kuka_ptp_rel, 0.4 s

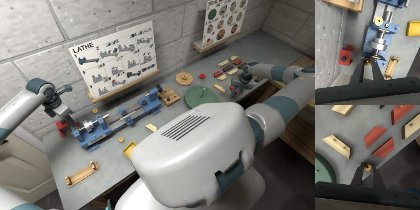R joints 73 94 -108 79 -81 56 -148, 329 -786 19, 0 1 -100, -77 -64 -1, 24. L joints 86 39 -86 99 87 -92 -7, 621 209 198, -1 -1 -100, -92 -39 1, 23. Torso joints 809. Base. Camera 49 83 926, 47 -34 -82, -57 -82 1

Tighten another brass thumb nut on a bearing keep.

R: PTP_REL {A1 -0.13, A2 -0.13, A3 -0.22, A4 -0.12, A5 0.15, A6 -0.34, A7 -0.06}
R: GRIP(0.3)
L: PTP_REL {A1 -0.16, A2 0.31, A3 -0.11, A4 0.43, A5 -0.36, A6 0.64, A7 -46.48}
L: GRIP(0.4)
SET_torso({t1 2.1})
